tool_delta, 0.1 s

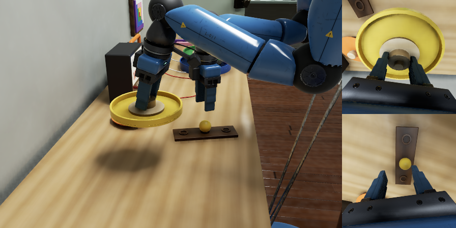R 94 395 873, 0 100 1, 31 1 -95, 56. L -66 323 734, -24 97 9, -33 1 -94, 46. Base. Camera 495, -1 44 90, 100 1 0

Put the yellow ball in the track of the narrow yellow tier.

R492515511499500495500 L500500499500500500489 B500500500
